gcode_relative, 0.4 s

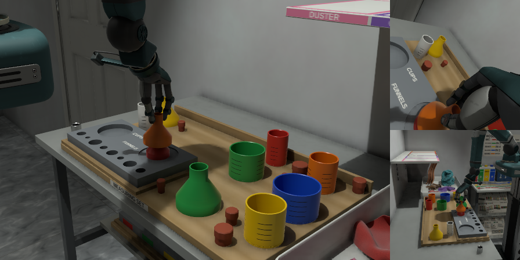R 474 177 147, 0 0 -100, 93 36 0, 15, tips 15 32 124, 21 60 125, 4 63 126. Base. Camera -62 -587 477, 61 71 -37, 76 -65 1

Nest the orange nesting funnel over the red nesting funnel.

G91 G1 X-0.5 Y1.5 Z-9.9 A0.1 B0.1 C0.1 S0.3
